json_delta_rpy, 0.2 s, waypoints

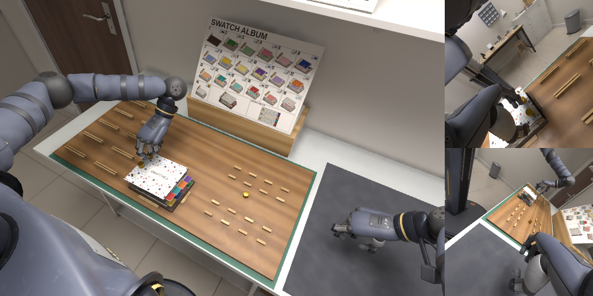R 465 -433 115, 0 0 -100, 0 100 0, 17, tips 17 24 107, 17 69 107, 6 43 74, -10 40 66, -21 39 60. L 456 200 112, -6 1 -100, 99 -16 -7, 40, tips 15 -20 124, 24 -74 126, 6 -75 125, -10 -40 66, -21 -39 59. Base. Camera 92 -241 748, 58 29 -76, 48 -87 3

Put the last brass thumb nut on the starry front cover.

{"right": {"position": {"x": 0.1, "y": -0.5, "z": -0.4}, "thumb": {"thumb_x": -0.1, "thumb_y": -0.6, "thumb_z": 0.0}, "index": {"index_x": 0.0, "index_y": 0.1, "index_z": 0.0}, "middle": {"middle_x": 0.0, "middle_y": 0.2, "middle_z": -0.5}, "ring": {"ring_x": 0.0, "ring_y": -0.1, "ring_z": -0.7}, "little": {"little_x": 0.4, "little_y": 0.1, "little_z": -0.7}}, "left": {"position": {"x": 9.4, "y": -23.2, "z": 8.2}, "rotation": {"roll": 1.0, "pitch": 0.2, "yaw": 11.3}, "grip": 0.43, "thumb": {"thumb_x": 0.1, "thumb_y": 0.9, "thumb_z": 0.0}, "index": {"index_x": 0.0, "index_y": -0.6, "index_z": 0.0}, "middle": {"middle_x": 0.0, "middle_y": -0.7, "middle_z": 0.0}, "ring": {"ring_x": -0.1, "ring_y": -0.1, "ring_z": -0.1}, "little": {"little_x": 0.2, "little_y": -0.5, "little_z": -0.8}}}
